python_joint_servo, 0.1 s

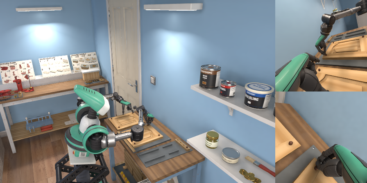R joints 103 6 -83 74 57 -71 50, 627 123 55, 0 0 -100, 93 36 0, 0, tips 15 48 123, 25 53 125, 5 50 124, -10 43 56, -22 42 51. L joints 137 95 -116 109 135 -55 -40, 495 305 108, 6 -41 -91, -68 65 -34, 72, tips 15 12 123, 15 -105 124, 6 -44 74, -10 -40 66, -21 -40 59. Torso joints 129. Base. Camera -81 -1460 1089, 33 86 -38, 93 -37 -2
right.servo_j([1.803, 0.099, -1.441, 1.294, 0.997, -1.234, 0.877])
right.gripper.move(0.000)
right.move_thumb(0.015, 0.048, 0.123)
right.move_index(0.025, 0.053, 0.125)
right.move_middle(0.005, 0.050, 0.124)
right.move_ring(-0.010, 0.043, 0.056)
right.move_little(-0.022, 0.042, 0.051)
left.servo_j([2.383, 1.659, -2.022, 1.899, 2.349, -0.952, -0.703])
left.gripper.move(0.072)
left.move_thumb(0.015, 0.012, 0.123)
left.move_index(0.015, -0.105, 0.124)
left.move_middle(0.006, -0.044, 0.074)
left.move_ring(-0.010, -0.040, 0.066)
left.move_little(-0.021, -0.040, 0.059)
torso.move(0.129)
base.move(0.000, 0.000, 0.000)

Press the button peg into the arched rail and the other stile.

right.servo_j([1.815, 0.100, -1.429, 1.296, 1.005, -1.249, 0.870])
right.move_thumb(0.017, 0.064, 0.115)
right.move_index(0.022, 0.044, 0.121)
right.move_middle(0.005, 0.043, 0.120)
right.move_ring(-0.010, 0.042, 0.056)
right.move_little(-0.021, 0.041, 0.051)
left.gripper.move(0.071)
left.move_thumb(0.015, 0.011, 0.123)
left.move_index(0.015, -0.106, 0.124)
